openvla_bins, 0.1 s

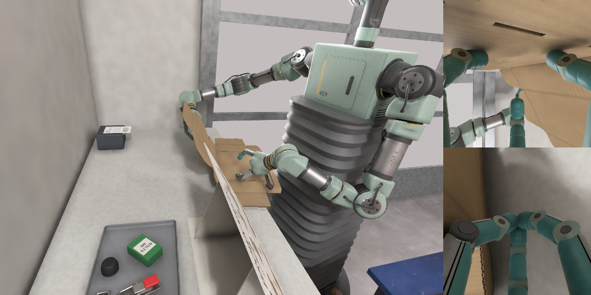R -119 -46 1151, 22 87 -45, -59 48 65, 0, tips 0 -7 145, 7 4 146, -6 5 146. L 92 83 1011, -54 20 82, -54 66 -52, 67, tips 0 41 147, 36 -20 146, -36 -21 147. Base. Camera 549, 8 -89 -44

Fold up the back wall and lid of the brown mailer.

128 130 134 134 136 126 0 128 128 128 128 128 128 128 128 128 128 128 128 128 128 128 130 128 128 128 128 128 128 128 128 128 128 128 128
